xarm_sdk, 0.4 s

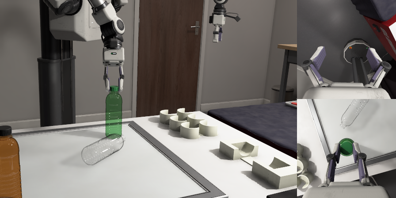R 470 -519 186, 25 -43 -87, -87 -50 0, 29. L 680 247 296, 0 0 -100, 0 -100 0, 96. Camera 969 -1560 444, -33 91 -25, 94 35 4
right.set_servo_cartesian([470.2, -519.3, 185.6, -179.9, -30.0, -60.3])
right.set_gripper_position(261)
left.set_servo_cartesian([679.8, 247.4, 295.6, -180.0, 0.0, -0.1])
left.set_gripper_position(850)

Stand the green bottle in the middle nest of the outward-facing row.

right.set_servo_cartesian([476.3, -512.6, 223.0, -180.0, -29.8, -61.8])
right.set_gripper_position(239)
left.set_servo_cartesian([679.8, 247.1, 295.8, -180.0, 0.0, -0.1])
